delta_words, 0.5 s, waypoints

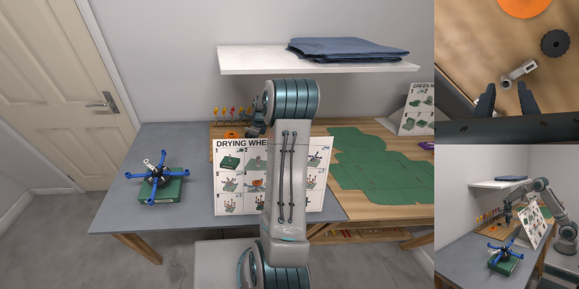R 194 560 602, 0 100 1, 49 -1 87, 33. Base. Camera 616, 0 69 72, 100 0 0

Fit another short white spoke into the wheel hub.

R left 2 down 27 B500500500
